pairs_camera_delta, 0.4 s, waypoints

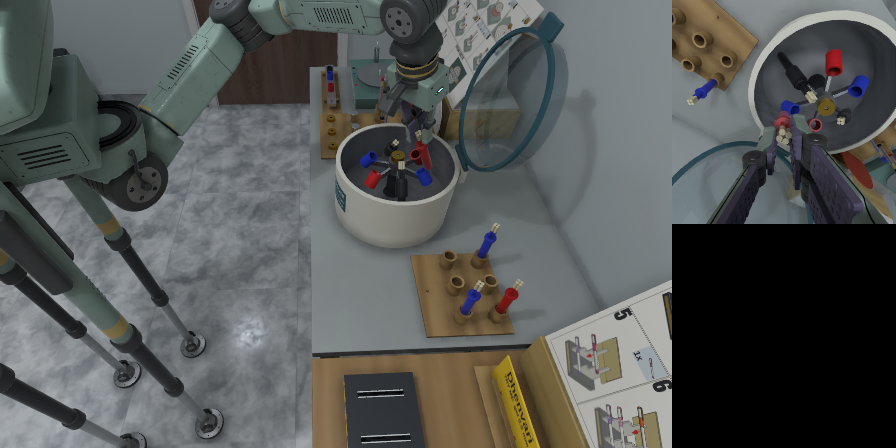R 159 -171 729, 23 48 85, -68 -54 49, 12. Base. Camera 732, 1 -64 -77

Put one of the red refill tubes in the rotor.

position x=-31 y=-32 z=+56 rotation rx=+5.9 ry=+8.0 rz=+3.3 grip=-5
